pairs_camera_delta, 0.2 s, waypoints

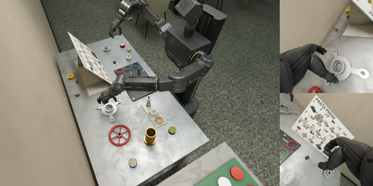R -173 -423 1160, 0 60 80, -88 38 -28, 44, tips 13 11 104, 20 67 105, 6 67 105, -8 34 55, -18 33 50. L -197 50 978, 1 60 80, 100 -6 3, 81, tips 13 9 103, 20 -88 104, 5 -89 105, -9 -34 56, -18 -33 50. Base. Camera 916, 0 -60 -80

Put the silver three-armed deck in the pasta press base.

R: position x=+0 y=+0 z=+0 grip=-1 thumb thumb_x=+0 thumb_y=+0 thumb_z=+0 index index_x=+0 index_y=+0 index_z=+0 middle middle_x=+0 middle_y=+0 middle_z=+0 ring ring_x=+0 ring_y=+0 ring_z=+0 little little_x=+0 little_y=-1 little_z=+0 | L: position x=-8 y=+13 z=+10 rotation rx=-0.2 ry=+0.1 rz=+0.7 grip=-1 thumb thumb_x=+0 thumb_y=+2 thumb_z=+0 index index_x=+0 index_y=-1 index_z=+0 middle middle_x=+0 middle_y=-1 middle_z=+0 ring ring_x=+0 ring_y=+0 ring_z=+0 little little_x=+0 little_y=+0 little_z=+0 | base forward=+0 left=+0 turn_left=+0.0
